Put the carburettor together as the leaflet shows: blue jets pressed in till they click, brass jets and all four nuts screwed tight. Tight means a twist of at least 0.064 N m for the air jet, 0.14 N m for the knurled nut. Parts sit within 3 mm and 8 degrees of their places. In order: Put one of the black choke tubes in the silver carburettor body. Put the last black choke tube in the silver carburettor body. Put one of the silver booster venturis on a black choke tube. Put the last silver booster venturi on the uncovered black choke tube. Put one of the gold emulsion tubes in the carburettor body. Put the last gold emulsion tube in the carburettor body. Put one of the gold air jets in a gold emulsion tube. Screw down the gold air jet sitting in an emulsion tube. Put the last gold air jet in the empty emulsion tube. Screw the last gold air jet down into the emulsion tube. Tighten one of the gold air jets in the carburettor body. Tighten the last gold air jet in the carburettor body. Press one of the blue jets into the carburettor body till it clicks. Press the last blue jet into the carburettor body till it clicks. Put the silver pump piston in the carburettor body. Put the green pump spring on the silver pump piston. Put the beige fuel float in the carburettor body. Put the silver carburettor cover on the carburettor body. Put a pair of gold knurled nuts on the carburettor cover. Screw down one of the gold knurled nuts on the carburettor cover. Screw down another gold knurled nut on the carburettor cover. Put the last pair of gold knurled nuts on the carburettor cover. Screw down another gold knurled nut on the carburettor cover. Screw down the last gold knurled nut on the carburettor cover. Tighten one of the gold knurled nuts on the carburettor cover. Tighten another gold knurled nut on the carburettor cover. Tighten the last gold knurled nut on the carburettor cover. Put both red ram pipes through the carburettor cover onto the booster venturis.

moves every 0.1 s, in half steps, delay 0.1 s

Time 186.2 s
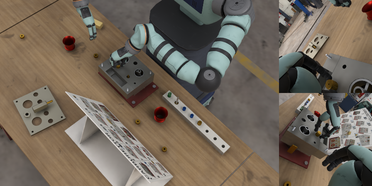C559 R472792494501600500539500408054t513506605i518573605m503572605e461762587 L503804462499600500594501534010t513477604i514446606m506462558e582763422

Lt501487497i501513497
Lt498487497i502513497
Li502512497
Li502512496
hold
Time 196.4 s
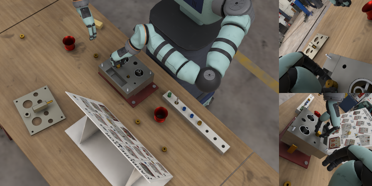C559 R472792494501600500539500408054t513506605i518573605m503572605e461762587 L503805462499600500594501534004t513473604i513449606m506462553e583763422

hold
Lt501494498i501505498m500500501
Lt500504500i500496500m500500502
Lt500505500i500495500
Lm500500502
Lt501503500i499498500m500500502
Lt501501500
Lt501499500i499501500m500500502
Lt501495499i501505499
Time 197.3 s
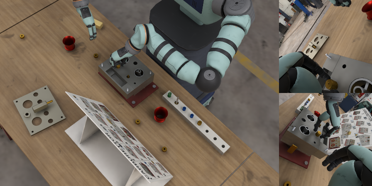C559 R472792494501600500539500408054t513506605i518573605m503572605e461762587 L503805462499600500594501534012t513478604i512445606m506462556e583763422

Lt501489498i502511498
Lt501486497i502514497m500500501
Lt498488498i502513497
hold
Lt498489497
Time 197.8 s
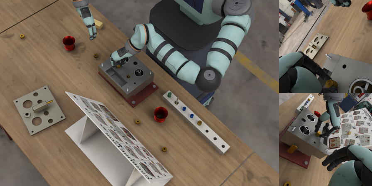C559 R472792494501600500539500408054t513506605i518573605m503572605e461762587 L503804462499600500594501534004t512472604i514449606m506462558e583763422

Lt498488497i502512496
Li503513496
Lt498487497m500500501
Li503513496
Lt500486497i501514496
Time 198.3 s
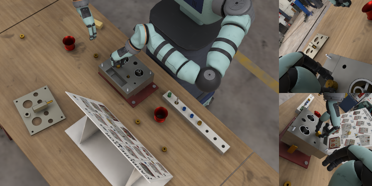C559 R472792494501600500539500408054t513506605i518573605m503572605e461762587 L503804462499600500594501534002t508471605i518450606m506462558e583763422

hold
Lt496498500i502503500
Lt495501500i504500499
Lt495502500i504499499
Lt499504500i501497499
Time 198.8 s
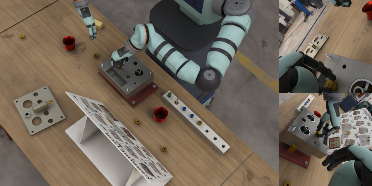C559 R472792494501600500539500408054t513506605i518573605m503572605e461762586 L503805462499600500594501534001t502470605i524452606m506462559e583763422

Lt505506500i496494500
Lt510506500i491494500
Lt511505499i489495500
Lt508500499i493501499
Lt504493498i497508498
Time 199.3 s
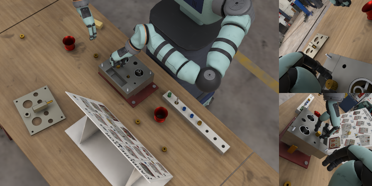C559 R472792494501600500539500408054t513506605i518573605m503572605e461762587 L503805462499600500594501534010t512476604i514445605m506462559e583763422

Lt502487498i501513498
Lt499487497i502513497
Lt498489497i502512497
hold
Lt498489497i502512496
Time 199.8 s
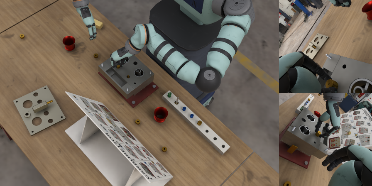C559 R472792494501600500539500408054t513506605i518573605m503572605e461762587 L503804462499600500594501534004t512472604i514449606m506462559e583763422

Lt499488497i503512496
Lt498487497i503513496
Li503513496
Lt500487497
Lt501487498i500513496
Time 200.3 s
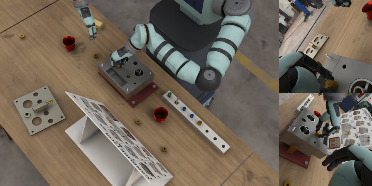C559 R472792494501600500539500408054t513506605i518573605m503572605e461762587 L503804462499600500594501534001t507470604i520451606m506462559e583763422

Lt497498500i502503500
Lt495500500i503501500
Lt495502499i505499499
Lt497503500i502498499
Lt503505500i498495500
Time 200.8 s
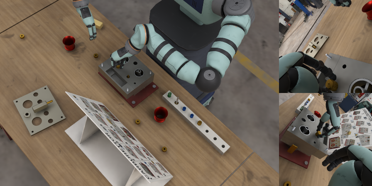C559 R472792494501600500539500408054t513506605i518573605m503572605e461762586 L503805462499600500594501534001t501471604i525451605m506462559e583763422

Lt508506500i492494500
Lt512506500i489495500
Lt509502500i491499500
Lt506496499i496505499
Lt503489498i500511498
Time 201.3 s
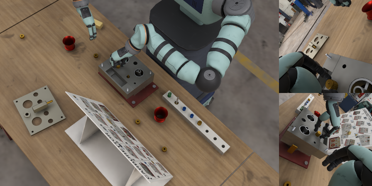C559 R472792494501600500539500408054t513506605i518573605m503572605e461762587 L503805462499600500594501534009t513476604i513447606m506462559e583763422

Lt501486497i501514497
Lt498489498i502512497
Lt498489497i502512496
Li503512496
Lt499488497
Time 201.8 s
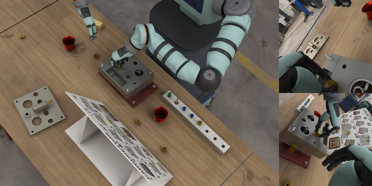C559 R472792494501600500539500408054t513506605i518573605m503572605e461762587 L503804462499600500594501534004t512472604i514450606m506462559e583763422

Lt498488497i503512496
Lt499487497i503513496
Lt499487497
Lt501487497i501514496
Lt502487497
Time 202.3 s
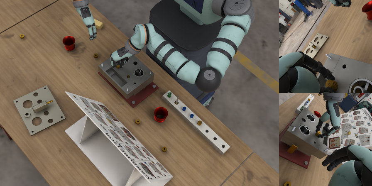C559 R472792494501600500539500408054t513506605i518573605m503572605e461762587 L503804462499600500594501534000t506470604i520452606m506462559e583763422

Lt496499500i502502500
Lt495502500i503499499
Li503498499
Lt500505500i500496499
Lt505507500i494494500
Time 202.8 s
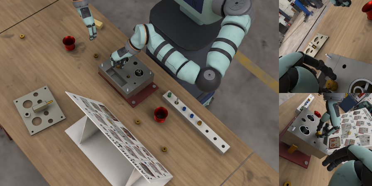C559 R472792494501600500539500408054t513506605i518573605m503572605e461762587 L503805462499600500594501534002t501471604i525451605m506462559e583763422

Lt511507500i490494500
Lt511505500i490496500
Lt508498499i494502499
Lt503491498i498509498
Lt501486497i501513497
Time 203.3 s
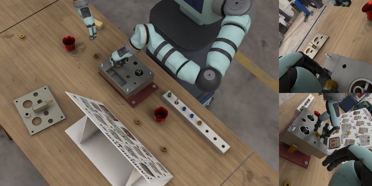C559 R472792494501600500539500408054t513506605i518573605m503572605e461762587 L503805462499600500594501534007t513474604i513448605m506462559e583763422

Lt498488497i502513497
hold
Lt498489497
hold
Lt499488497i503512496
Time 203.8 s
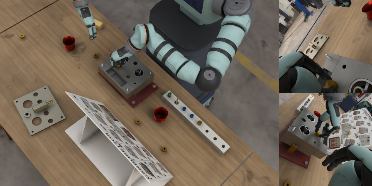C559 R472792494501600500539500408054t513506605i518573605m503572605e461762587 L503804462499600500594501534004t511472604i514450606m506462559e583763422

Lt499487497
Li503513496
Lt500486497i502513496
Li501514496
Lt496498500i503503500
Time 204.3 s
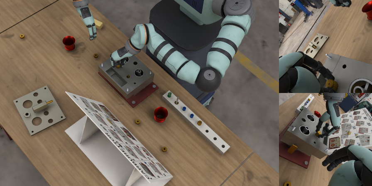C559 R472792494501600500539500408054t513506605i518573605m503572605e461762587 L503804462499600500594501534000t506470604i521452606m506462559e583763422

Lt495500500i503500500
Lt495502500i503498500
Lt498503500i501497499
Lt503506500i496495500
Lt509507500i491494500
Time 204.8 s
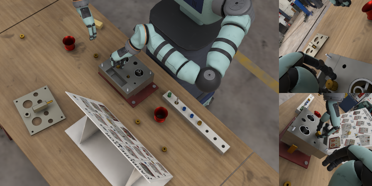C559 R472792494501600500539500408054t513506605i518573605m503572605e461762587 L503805462499600500594501534003t502472604i524450605m506462559e583763422

Lt512506500i489495500
Lt509501500i492500500
Lt505494499i497506499
Lt502488497i500512497
Lt501486497i502514497
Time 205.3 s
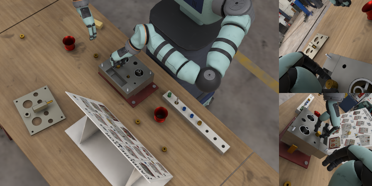C559 R472792494501600500539500408054t513506605i518573605m503572605e461762587 L503805462499600500594501534005t513473604i513449605m506462559e583763422

Lt498489497
Lt498489497i502512496
Lt498489497i502512496
Lt498488497i503513496
Lt498487497
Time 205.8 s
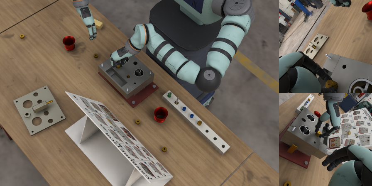C559 R472792494501600500539500408054t513506605i518573605m503572605e461762587 L503805462499600500594501534004t511472604i515450606m506462559e583763422

Li503513496
Lt500486497
Li501514495
hold
Lt496499499i503502499
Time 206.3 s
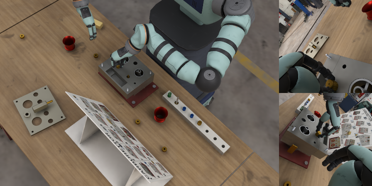C559 R472792494501600500539500408054t513506605i518573605m503572605e461762587 L503805462499600500594501534000t506469604i522452606m506462559e583763422

Lt494502500i503499500
Lt495503500i502498500
Lt501505500i499496500
Lt507506500i493494500
Lt511506500i489494500
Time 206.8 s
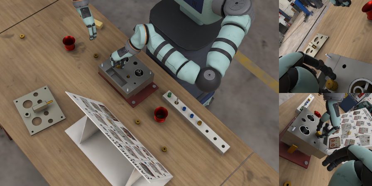C559 R472792494501600500539500408054t513506605i518573605m503572605e461762587 L503805462499600500594501534005t503473604i522449606m506462559e583763422

L502498500t510503500i490497500
Lt507498499i495503499
Lt503491498i499510498
Lt502487497i502514497
Lt498488498i502513497
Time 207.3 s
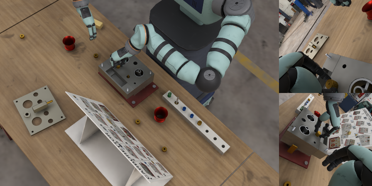C559 R472792494501600500539500408054t513506605i518573605m503572605e461762587 L503805462499600500594501534005t513473604i513449606m506462559e583763422

hold
Lt498489497i502512496
Lt499488497i503512496
hold
Lt499487497i503513496
Lt500486497
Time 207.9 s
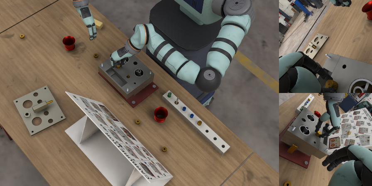C559 R472792494501600500539500408054t513506605i518573605m503572605e461762587 L503805462499600500594501534003t510472604i516450606m506462559e583763422

Lt500486497i501514496
hold
Lt496498499i503503499
Lt495501500i504500499
Lt495502500i504499499
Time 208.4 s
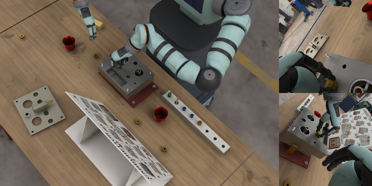C559 R472792494501600500539500408054t513506605i518573605m503572605e461762586 L503805462499600500594501534000t504469604i522452606m506462559e583763422

Lt499504500i501497499
Lt504506500i495494500
Lt510506500i490494500
Lt511505500i489495500
Lt508500500i493501500
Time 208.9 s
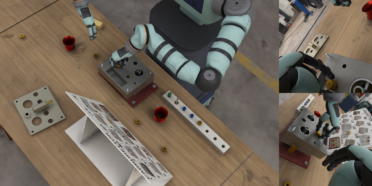C559 R472792494501600500539500408054t513506605i518573605m503572605e461762587 L503805462499600500594501534009t507475605i518446606m506462559e583763422

Lt505493499i498508499
Lt502487497i501513497
Lt499487497i502513497
Lt498489497i502512497
hold
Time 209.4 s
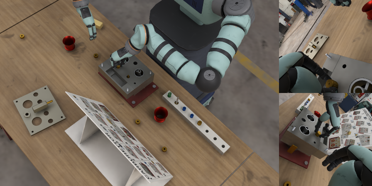C559 R472792494501600500539500408054t513506605i518573605m503572605e461762587 L503805462499600500594501534004t512473604i513449606m506462559e583763422

Lt499489497
Lt499488497i503512496
Lt498487497
Lt499486497i503513496
hold
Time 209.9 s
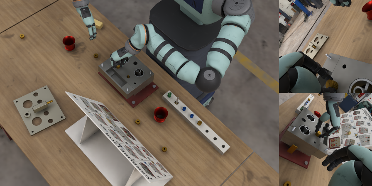C559 R472792494501600500539500408054t513506605i518573605m503572605e461762587 L503805462499600500594501534003t509472605i517450606m506462559e583763422

Li500513496
Lt496497499i502503499
Lt495499499i504501499
Lt494501500i505500499
Lt497503500i503499499
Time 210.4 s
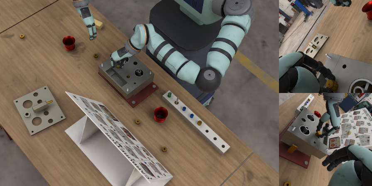C559 R472792494501600500539500408054t513506605i518573605m503572605e461762587 L503805462499600500594501534000t503470604i522452606m506462559e583763422

Lt502506500i498496500
Lt508506500i492494500
Lt512506500i489494500
Lt510502500i491498500
Lt506496499i496505499
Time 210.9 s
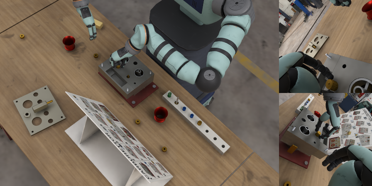C559 R472792494501600500539500408054t513506605i518573605m503572605e461762587 L503805462499600500594501534010t510477604i516446605m506462559e583763422

Lt503489498i500511498
Lt501486497i502514497
Lt498489497
Lt498489497i502512497
Lt498489497i502512496
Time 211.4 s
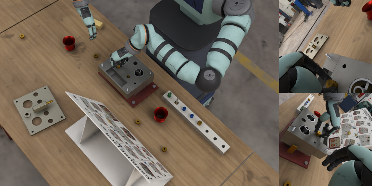C559 R472792494501600500539500408054t513506605i518573605m503572605e461762587 L503805462499600500594501534004t513473604i514450606m506462559e583763422

Lt498488497
Li503512496
Lt499487497
Lt499486497i502513496
Li501513496
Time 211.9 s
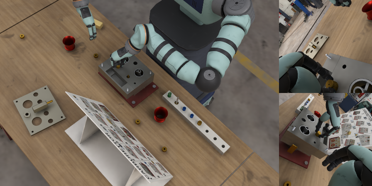C559 R472792494501600500539500408054t513506605i518573605m503572605e461762587 L503805462499600500594501534002t508471604i518451606m506462559e583763422

hold
Lt496499500i503502500
Lt495502500i504499500
Li503498499
Lt500505500i500496499
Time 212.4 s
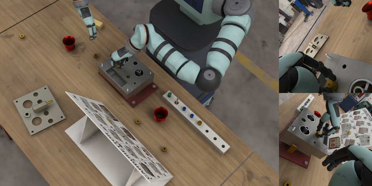C559 R472792494501600500539500408054t513506605i518573605m503572605e461762586 L503805462499600500594501534000t502470604i524452606m506462559e583763422

Lt506506500i494494500
Lt511507500i490494500
Lt511505500i490496500
L502498502t507499499i494502499
Lt503491498i498509498
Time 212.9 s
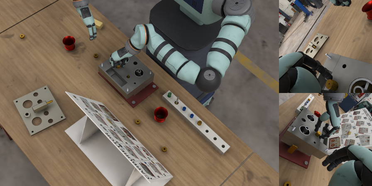C559 R472792494501600500539500408054t513506605i518573605m503572605e461762587 L503805462499600500594501534011t512477604i515446605m506462559e583763422

Lt501486497i501513497
Lt499488497i502513497
Lt498489497
hold
Lt498488497i502512496
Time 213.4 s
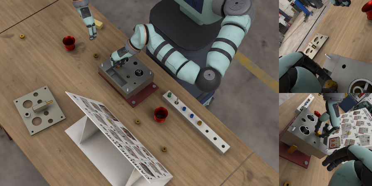C559 R472792494501600500539500408054t513506605i518573605m503572605e461762587 L503805462499600500594501534004t512473604i514450606m506462559e583763422

Li503512496
Lt499487497
Lt500487497i503513496
Lt500486497
Lt501487498i500513496
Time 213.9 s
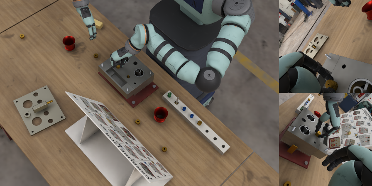C559 R472792494501600500539500408054t513506605i518573605m503572605e461762587 L503805462499600500594501534002t508471604i519451606m506462559e583763422

Lt496498500i502503500
Lt496500500i504500500
Lt495502500i504499500
Lt498503500i502497500
Lt503506500i496495500
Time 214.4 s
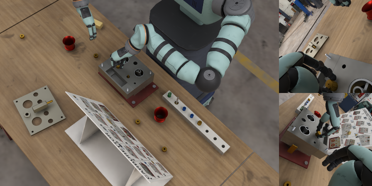C559 R472792494501600500539500408054t513506605i518573605m503572605e461762586 L503805462499600500594501534001t501471604i524452606m506462559e583763422

Lt509506500i491494500
Lt512505500i489495500
Lt509501499i492499499
Lt505495498i497506498
Lt502488497i500512497
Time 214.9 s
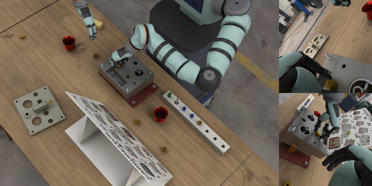C559 R472792494501600500539500408054t513506605i518573605m503572605e461762587 L503805462499600500594501534009t513476604i513446606m506462559e583763422

Lt501487497i502513497
Lt498489498i502512497
hold
Lt498489497i502512496
Lt498488497i503512496
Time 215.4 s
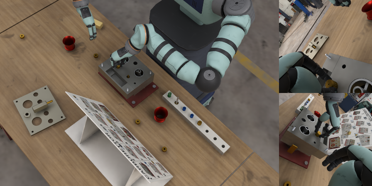C559 R472792494501600500539500408054t513506605i518573605m503572605e461762587 L503805462499600500594501534004t512472604i514450606m506462559e583763422

Lt498487497
Li503513496
Lt500487497i502513496
Lt501487497i501513496
Lt502487497i499513496
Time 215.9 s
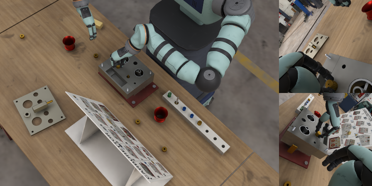C559 R472792494501600500539500408054t513506605i518573605m503572605e461762587 L503805462499600500594501534001t507471604i519451606m506462559e583763422

Lt496499500i503501500
Lt494501500i505499500
Lt496502500i504498499
Lt501505500i500496500
Lt507507500i493494500
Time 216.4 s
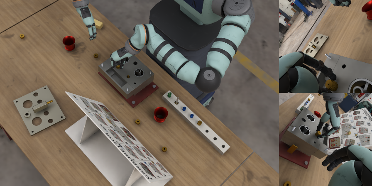C559 R472792494501600500539500408054t513506605i518573605m503572605e461762586 L503805462499600500594501534001t501471604i524451606m506462559e583763422

Lt511506500i489494500
Lt510503500i490498500
Lt507497499i495503499
Lt503490498i499510498
Lt502486497i502514497
